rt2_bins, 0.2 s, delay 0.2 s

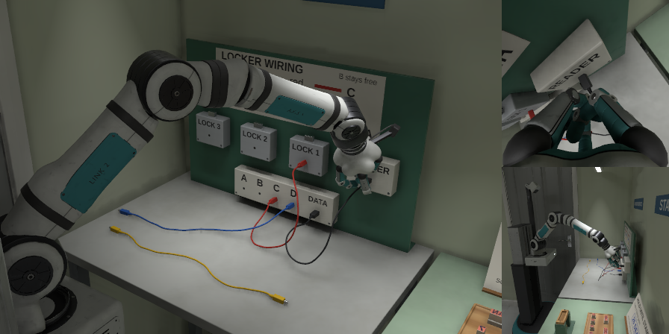R 792 -292 209, 63 1 -78, -77 7 -63, 32, tips 0 20 121, -21 6 83, 16 21 147, -15 21 146, 11 14 100. Base. Camera -394 -711 788, 77 48 -41, 53 -85 1

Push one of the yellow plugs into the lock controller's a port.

0 105 127 148 128 128 128 195 128 128 128 128 128 128 128 128 128 128 128 128 128 128 128 128 128 128
